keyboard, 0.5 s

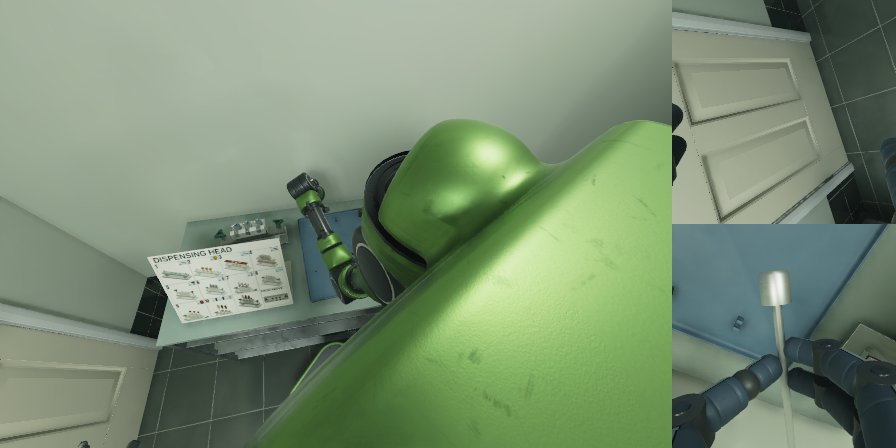R -102 768 588, -16 99 3, -67 -9 -74, 1, tips 0 -10 144, 12 8 146, -12 8 145. L -570 809 -163, -65 71 28, 65 71 -27, 126, tips 0 75 145, 12 -74 147, -12 -74 147. Base. Head -52 55. Camera 919, 0 82 57, 100 0 0

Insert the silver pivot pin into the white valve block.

R> a17 r2 s9 k1 q18 l4 x1
